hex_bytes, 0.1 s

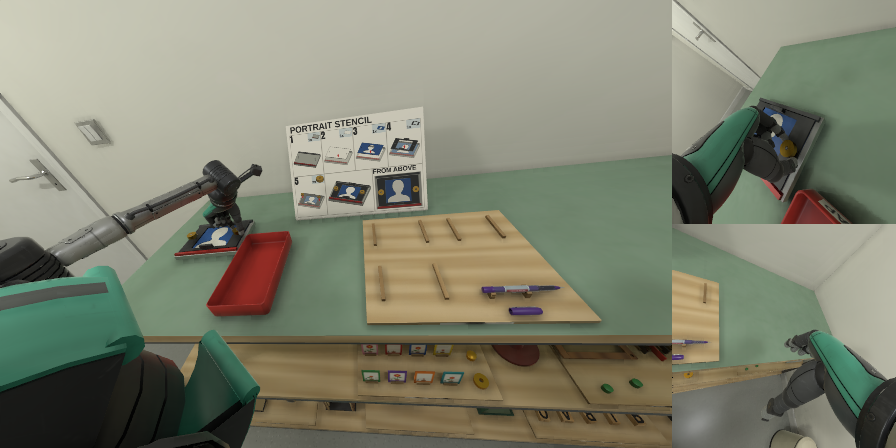R 433 167 111, 0 100 0, 65 0 76, 96, tips 15 -12 123, 21 106 124, 4 106 125, -13 107 122, -28 104 102. L -363 369 545, 0 100 0, 81 0 -58, 18, tips 16 -23 124, 16 -68 126, 6 -45 69, -10 -42 61, -22 -41 56. Base. Head 41 26. Camera 408, -8 58 81, 99 14 0

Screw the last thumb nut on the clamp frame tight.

800800800800800800000800800800800800800800800800800800800800800800800800800800800800FFF7F97B17F180C8497F1800800800800800800800800800800800800800800
